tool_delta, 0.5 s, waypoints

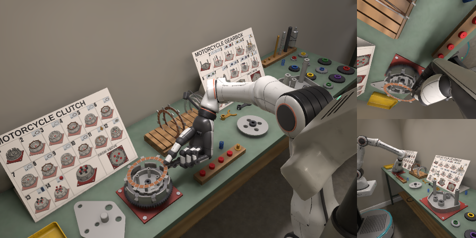R -37 756 709, -73 17 -66, 28 96 -7, 0, tips 21 58 176, 23 75 177, 10 64 89, -15 61 79, -31 59 72. Base. Camera 1727, -1 63 78, 100 1 0

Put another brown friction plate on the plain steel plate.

R507525505494500492501t506529487i505472487m500500500r500500500l501500500 B500500500
